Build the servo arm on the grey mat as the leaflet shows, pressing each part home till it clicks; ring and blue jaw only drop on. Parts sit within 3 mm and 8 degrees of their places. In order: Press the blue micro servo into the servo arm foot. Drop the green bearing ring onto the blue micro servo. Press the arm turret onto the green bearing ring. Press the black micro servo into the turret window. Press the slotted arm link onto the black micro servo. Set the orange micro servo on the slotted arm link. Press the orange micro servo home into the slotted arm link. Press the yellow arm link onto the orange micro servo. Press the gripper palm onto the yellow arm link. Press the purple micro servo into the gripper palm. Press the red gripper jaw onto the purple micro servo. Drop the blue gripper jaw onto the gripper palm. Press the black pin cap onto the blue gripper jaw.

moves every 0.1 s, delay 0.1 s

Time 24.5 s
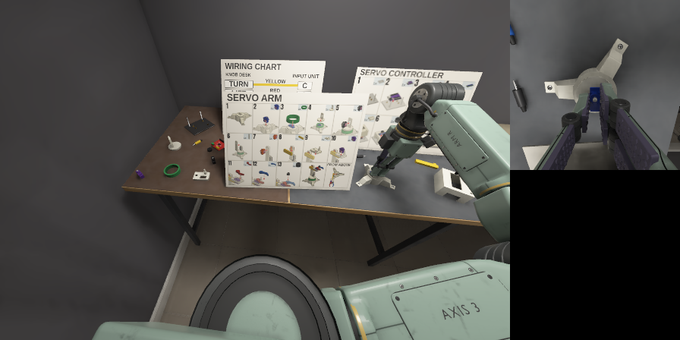C548 R605608348500600500489500401011e590561260

R500511500
R500511500
R500512500
R501501501
R500501500
hold
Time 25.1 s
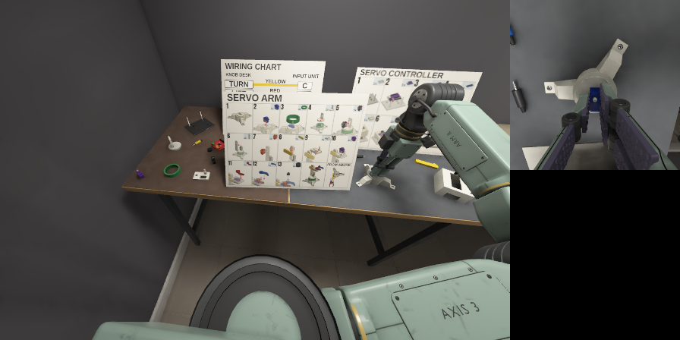C548 R605608348499600499489499401011e590561260

hold
hold
hold
R500500500
R500499500
hold
R500498500
hold
hold
R500500500
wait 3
R500500500500500500512
hold
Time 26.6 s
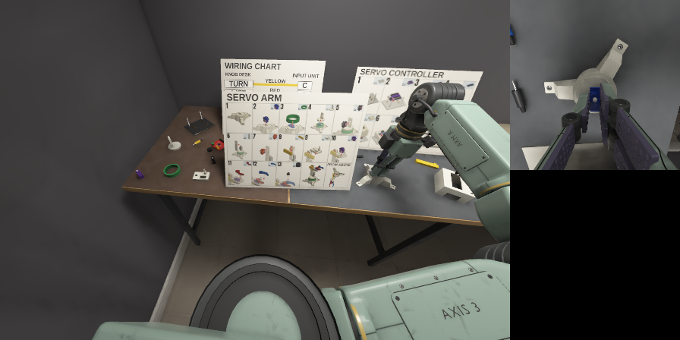C548 R605609348499600499489499401011e590561260

hold
hold
hold
hold
R500499500
R500495500
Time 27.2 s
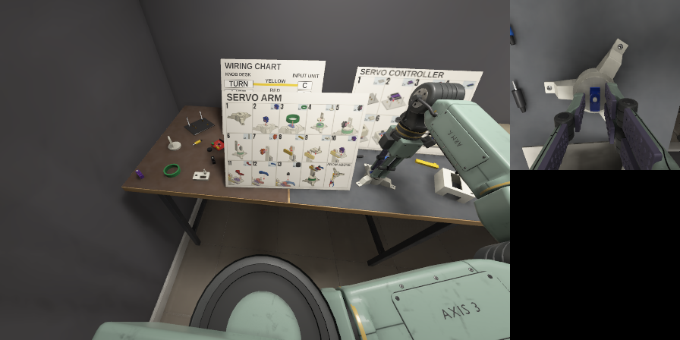C548 R605608348499600499489499401023e590561260

R500491500
R500485499
R500482496
R499480488500499500500
R498482477500497500540
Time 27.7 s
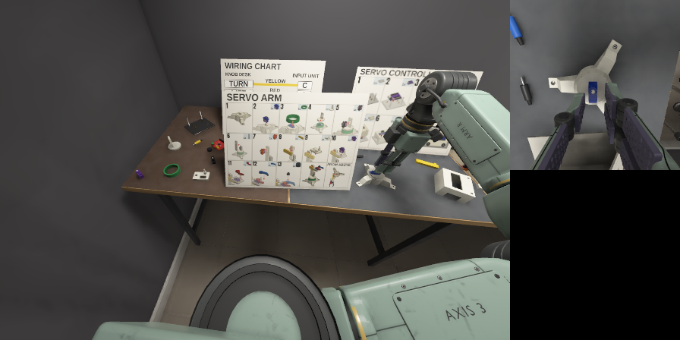C548 R605602346499600499489499401023e589558260

R496485462500496500540
R495488451500495500540e497486450
R494491444500494500540e493485443
R491493444500493501538e491492444
R484495451500493501500
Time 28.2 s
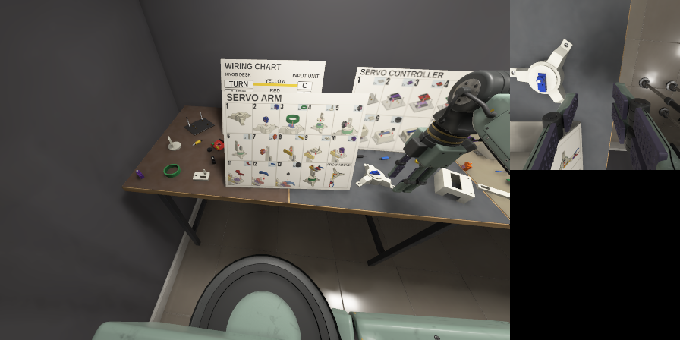C548 R601594320500600500499500400051e587551233

R475496462499493501500
R462497477499493501500
R451498489499493501500
R444499497499493501500
R440500502500493501500
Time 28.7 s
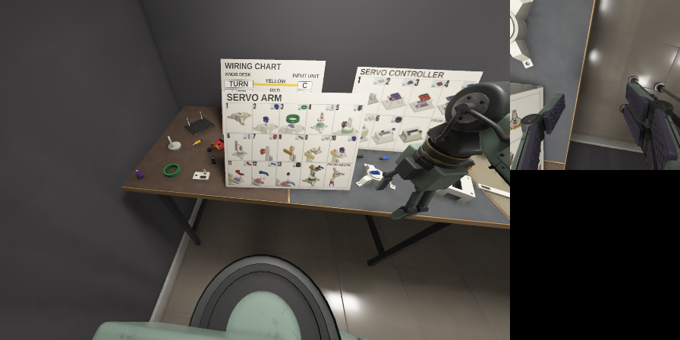C548 R583593308500600500511500401071e584550220

R439501503500493501500
R439500503499493501500
R438500504500493501500e505497523
R439500503500493501500e507499527
R438500503500493502500
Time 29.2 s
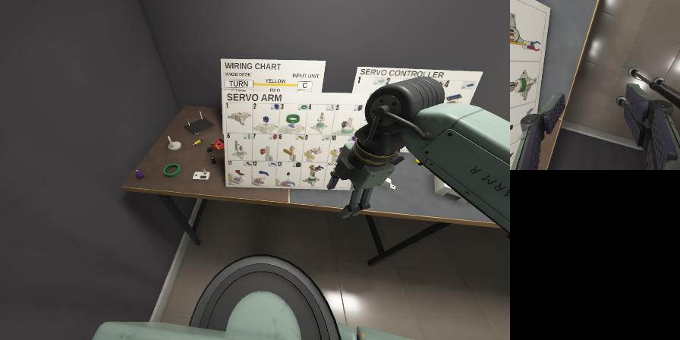C548 R551593310501600500523500403071e584546226

R439500503500493502500
R437501503500493501500e500488544
R439501503500493501500e504502557
R437500504500493501500e501503566
R437500504500493502500e494501570
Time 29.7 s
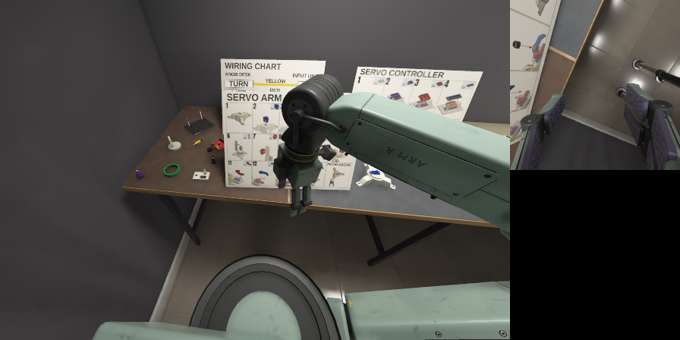C548 R519593311501600500535500406071e585541247

R438500503500493501500e486501574
R439500503500493501500e478499574
R438500503500493501500e469500575
R439500503500493501500e462496568
R438500503500493501500e455499566
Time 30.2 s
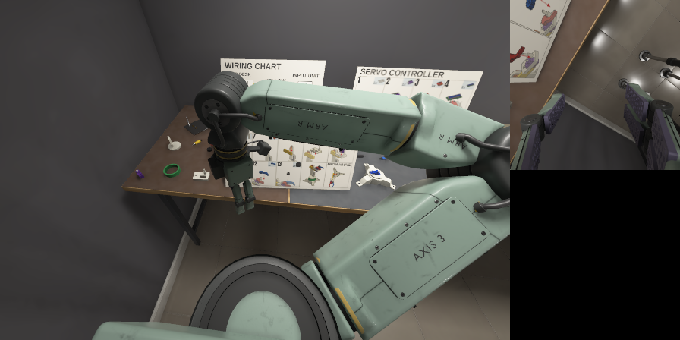C548 R486593312501600500547499412071e575540286

R438499503500493501500e449498559
R437500503500493502500e444505556
R437500503500494502500e441502547
R438500502500494501500e439501539
R437500503501493501500e436507536
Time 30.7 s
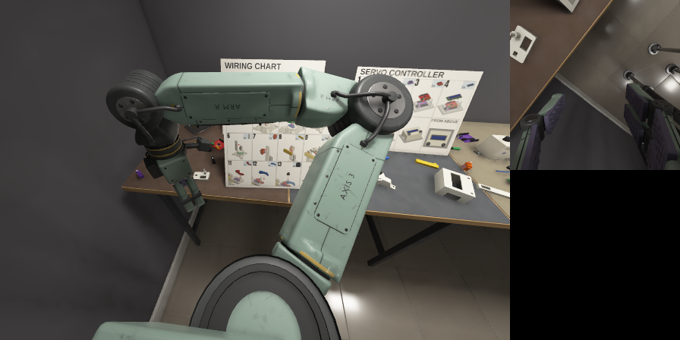C548 R454593314500600499557499418071e547539316

R438500503501493501500e436509530
R442501506500493501500
R450502514500493501500
R463504525501493501500
R479506539501493501500
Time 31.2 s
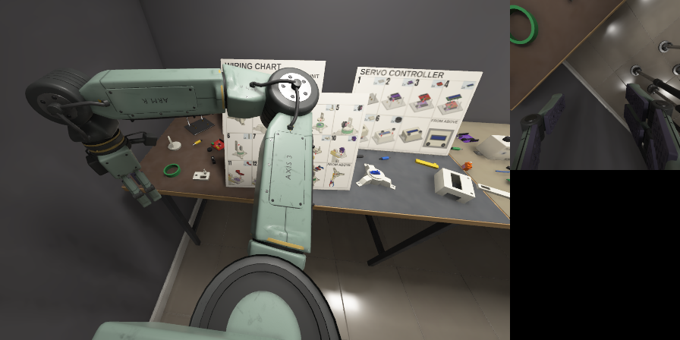C548 R425593318501600499567499426071e516541330

R492508549501493501500
R501510557501493501500
R504512557501494501500e503517506
R505513551501495501500e502518506
R505515542501496500500
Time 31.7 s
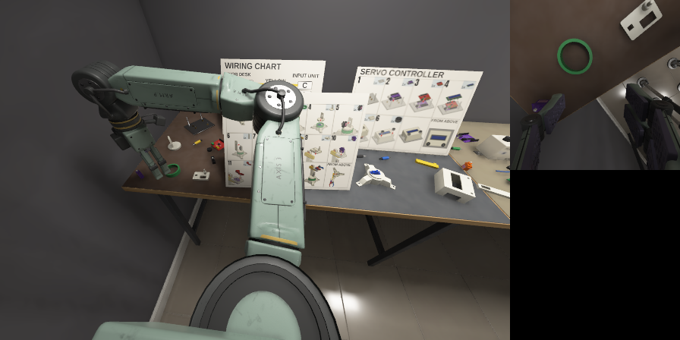C548 R422598344500600500576500435071e511547333

R503517529501497500500
R501516516
R501512507
R501507502
hold
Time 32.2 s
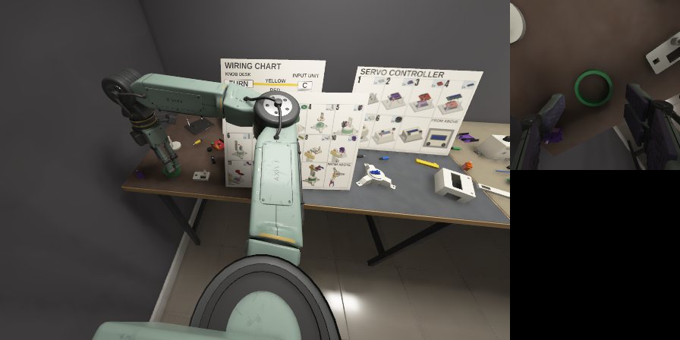C548 R424605355500600500578500438071e511553334

hold
hold
R499504501
R499509502
R499512502
R500513501499499500500
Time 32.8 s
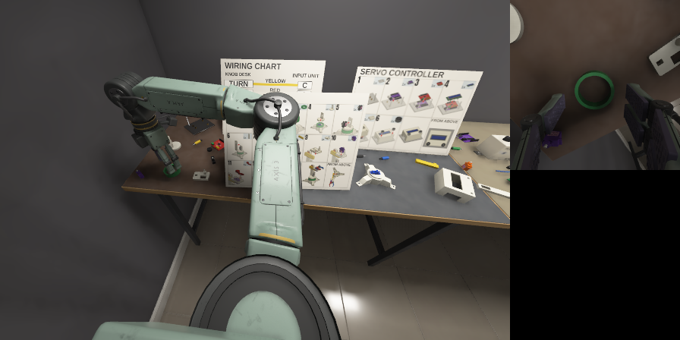C548 R423608355500600500578500438071e511554335

R500513500
R500512500500500500500
R500509500
R500507500
R500505500
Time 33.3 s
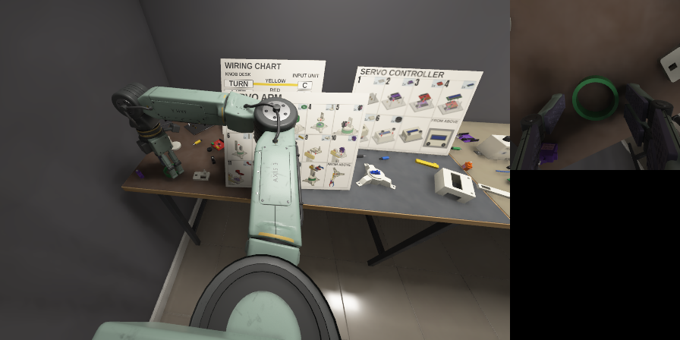C548 R423614356500600500579500438071e511557336

R500503500
hold
R500500500500500500460
R500500500500500500460
R500500500500500500460
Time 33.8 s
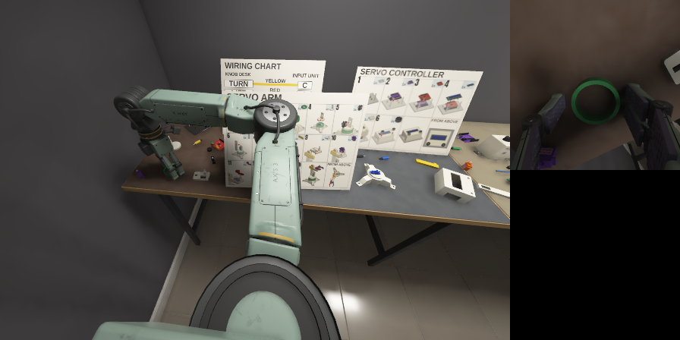C548 R423615356500600500579500438070e511558336

R500500500500500500460
R500500500500500500460
R500500500500500500490
R500500500500500500490
R500500500500500500490
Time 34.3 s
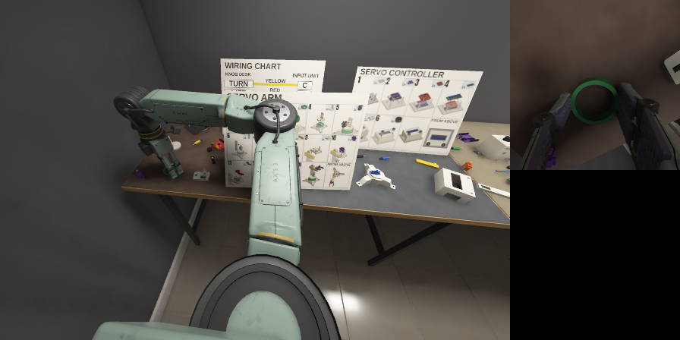C548 R423615356500600500579500438054e511558336

hold
hold
R500497500
R500493500
R500486500
R500479500
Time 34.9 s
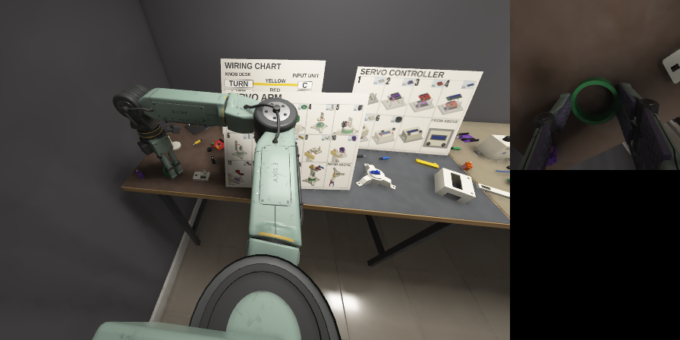C548 R423614356500600500579500438054e511557336

R500468500500499500500
R500457500
R500448500500498500500
R500442500500497500500
R500439500500497500500e489476492
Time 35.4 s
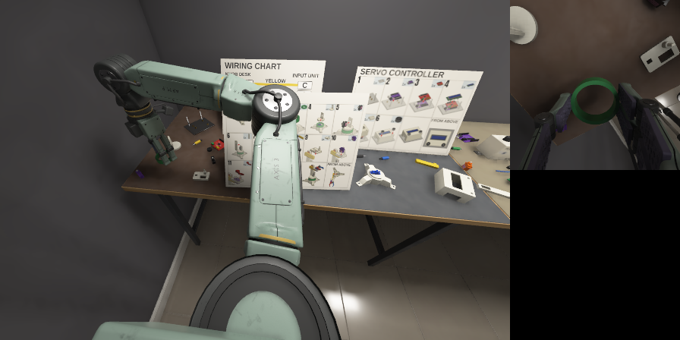C548 R423592356500600500580500440054e509545332

R500439500501497501500
R499439501508497505500
R499438501516497510500
R500439501519497513500e520479486
R502440502519496513500e519490492
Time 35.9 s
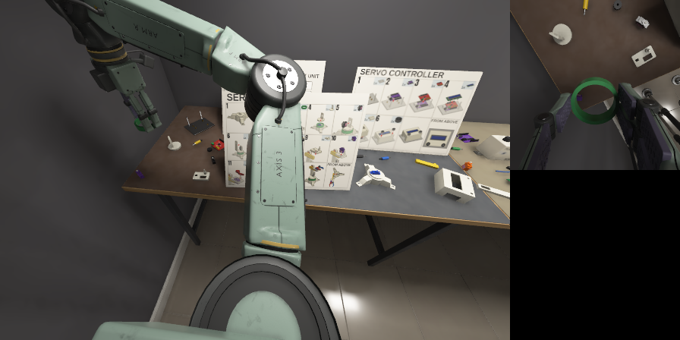C548 R423562356492599511583513445054e509534327

R511449502517497510500e522494493
R523462501514498506500
R539476499510498502500
R551489498506498498500
R558497498504498495500
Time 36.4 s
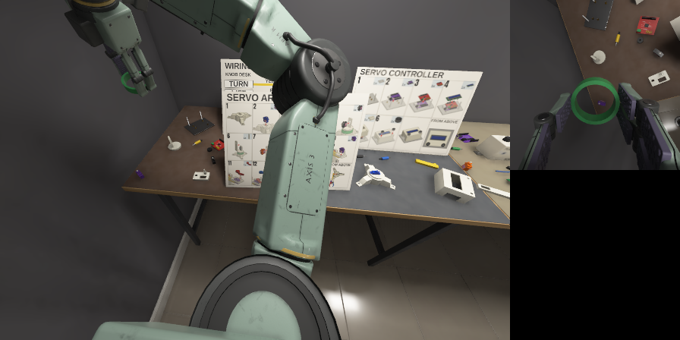C548 R433538356476589538581540457054e524529321

R562500498503498493500e542510487
R563501498502499492500e542506481
R564501498502499491500
R564501497502499491500
R563501497501499491500
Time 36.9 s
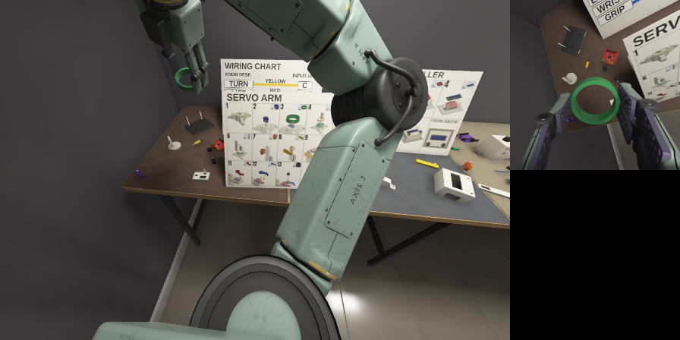C548 R465537355485589544587533463054e548533311

R564501498500500491500e534506471
R565501498500500490500e535497459
R564501497500499490500e532498459
R563500497500499490500e528499460
R564501498499499490500e524500460
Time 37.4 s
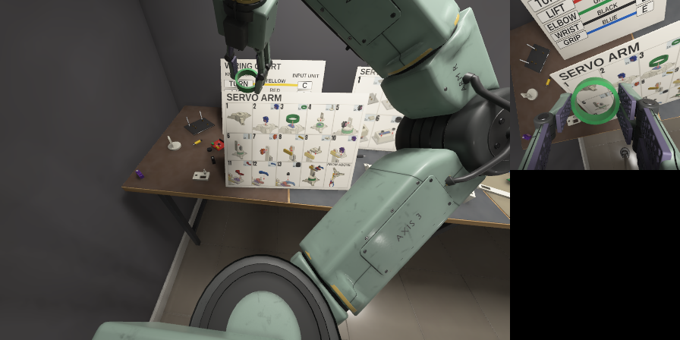C548 R499537353498589546592520465054e567535294

R563500497499499490500e520501463
R562500497498500491500e516498461
R563500497498500491500e514500464
R562500497498499491500e512505472
R562500497497499492500e508499469
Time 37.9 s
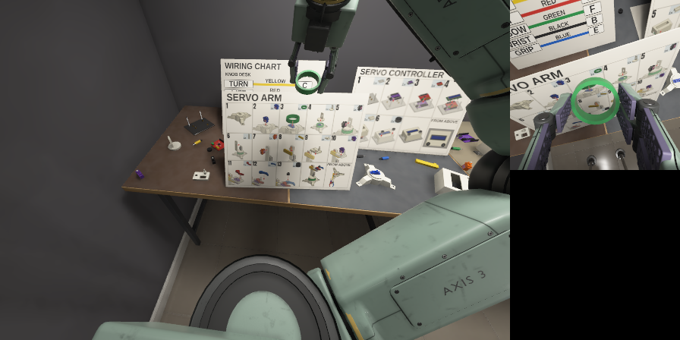C548 R533537352513589543594503467054e578535273

R562500497496499492500e506497470
R562499497497499492500
R562500497497499493500
R563500497496499494500
R562500497496499494500
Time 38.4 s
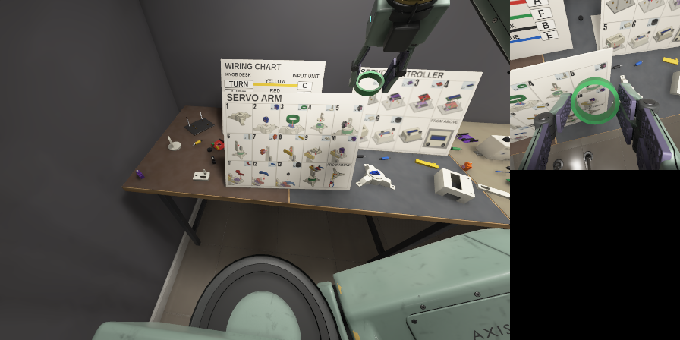C548 R567537350524589538595488470054e582537260

R561501498496499494500
R558504498496499495500
R554509498495499497500
R540522498492498502500
R527536499489497507500
